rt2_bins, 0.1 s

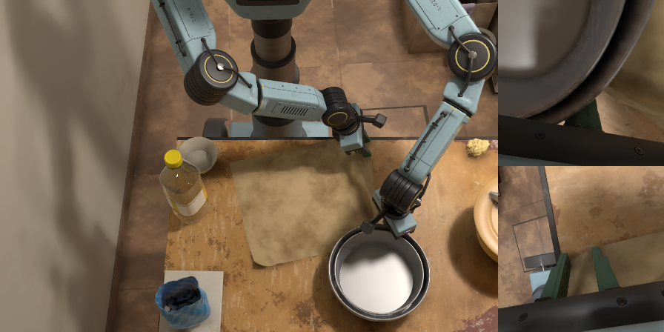R 282 237 16, -1 43 -90, 100 2 0, 30. L 501 280 13, 1 -1 -100, -90 -44 0, 0. Camera 1078 71 1468, -45 -8 -89, -4 100 -7

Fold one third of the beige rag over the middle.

0 129 128 128 129 128 128 209 128 130 128 128 128 128 254
